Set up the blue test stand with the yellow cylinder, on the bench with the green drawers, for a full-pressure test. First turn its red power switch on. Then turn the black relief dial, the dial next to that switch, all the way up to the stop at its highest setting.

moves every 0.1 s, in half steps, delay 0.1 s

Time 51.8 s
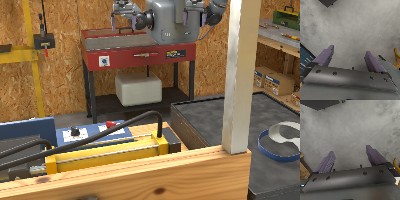C522 R464592717502600497403501478094e430527788 L559596753495600498409496541094e624522804

hold
B500498503
B502493511
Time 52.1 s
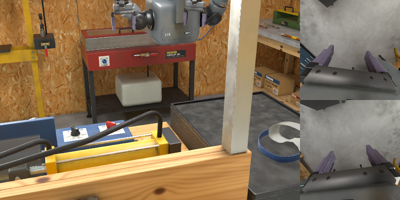C522 R464592717502600497403501477094e430527787 L559596753495600498409496540094e624522804

B504485523
B506478534
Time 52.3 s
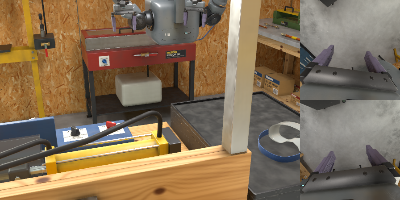C522 R465593713502600497403501474094e429527782 L559596752495600498407496538094e622522805

B508472544
B510466553
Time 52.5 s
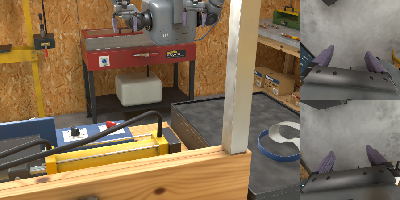C522 R467592705502600498405501468094e427527772 L558596751495600498405496531094e618522808

B511461561
B513457567
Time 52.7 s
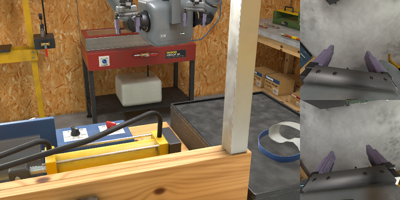C522 R472592695502600498409501459094e425527757 L558596748495600497403496522094e612522811

B514455571
B515453574
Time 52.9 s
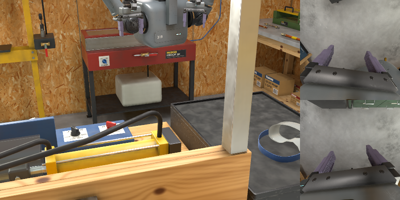C522 R478592683502600498414501450094e425527740 L558596746496600497401496512094e605522814

B515452576
B515452577
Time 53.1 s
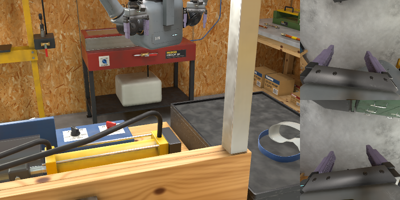C522 R486592671502600498420501440094e427527722 L558596743496600496400496500094e597522816

B515453575
B514455570
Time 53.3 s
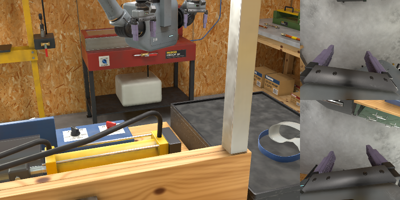C522 R496592660502600499428501431094e431527703 L559596740496600496401496488094e589522817

B513459565
B511463558
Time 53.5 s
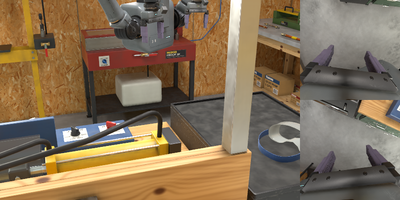C522 R505592652503600499435501424094e436527688 L560596737497600495403496478094e581522818

B509468550
B507474542
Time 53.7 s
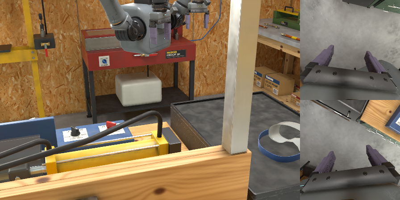C522 R513592646503600499442501419094e441527676 L560596736497600495405496470094e576522817

B505480531
B504487520
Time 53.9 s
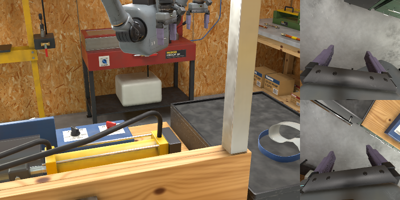C522 R518592642503600499446501416094e445527669 L561596735498600495406496465094e572522817

B502494509
hold
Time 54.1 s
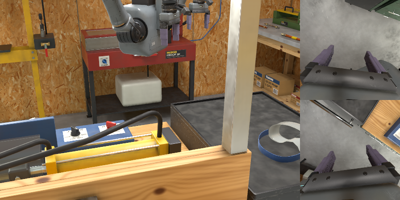C522 R520592641503600499447501415094e446527667 L561596734498600495407496464094e571522816

hold
hold
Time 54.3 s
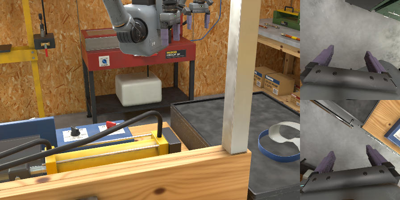C522 R520592641503600499447501415094e446527667 L561596734498600495407496464094e571522817

hold
R482504481496500495500e475502512
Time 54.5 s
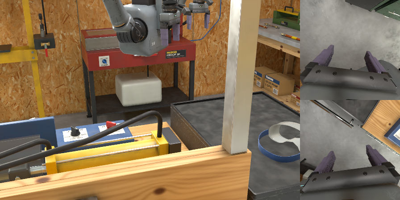C522 R520592641503600499447501415094e446527667 L561596734498600495407496464094e571522817

R463510461494500490500e447514512
R444516445492498486500e426534499
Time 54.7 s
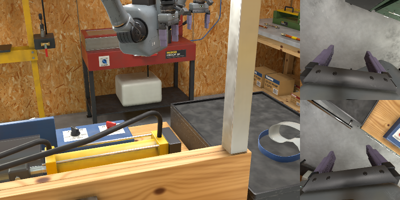C522 R516593637507600497447501415094e441529669 L561596734498600495407496464094e571522817

R433522434489498483500e418540504
R431526433489500483500e421536518
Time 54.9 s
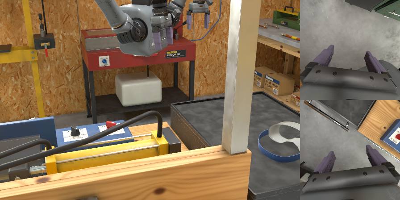C522 R509596630513599493448501415094e431533669 L561596734498600495407496464094e571522817

R427528434490500485460
R426528432490498487460
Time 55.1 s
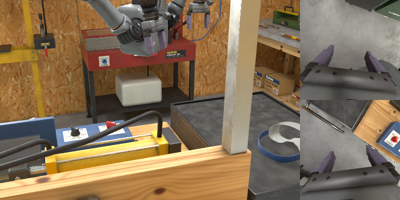C522 R501599623519598490448501415094e423538670 L561596734498600495407496464094e571522817

R427530434490498487460
R427532434491500488500
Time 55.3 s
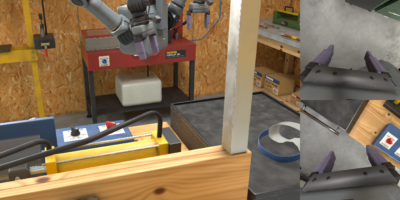C522 R492602615525596487449501414081e416544671 L561596734498600495407496464094e571522817

R428534436491500488460
R429534435491500488469
